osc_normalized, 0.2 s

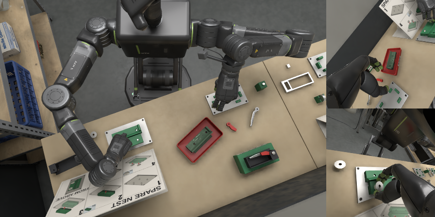R 509 -138 56, 0 0 -100, -96 29 0, 26, tips 15 23 125, 24 64 126, 6 65 126, -10 40 66, -21 39 59. L 331 247 192, 0 0 -100, -100 8 0, 52, tips 15 -13 124, 23 -80 125, 6 -81 125, -10 -41 66, -21 -39 59. Base. Camera 574 45 1009, -23 0 -97, -1 100 0

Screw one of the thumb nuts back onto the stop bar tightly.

[0.000, 0.000, 0.000, 0.000, 0.000, 0.000, 0.79, 0.002, 0.030, -0.006, 0.000, -0.011, 0.001, 0.000, -0.001, -0.005, 0.000, 0.000, 0.000, 0.000, 0.000, 0.000, 0.000, 0.000, 0.000, 0.000, 0.000, 0.000, -0.07, 0.000, 0.000, 0.000, 0.000, 0.000, 0.000, 0.000, 0.000, 0.000, 0.000, 0.000, 0.000, 0.000, 0.000, 0.000, 0.000, 0.000, 0.000]
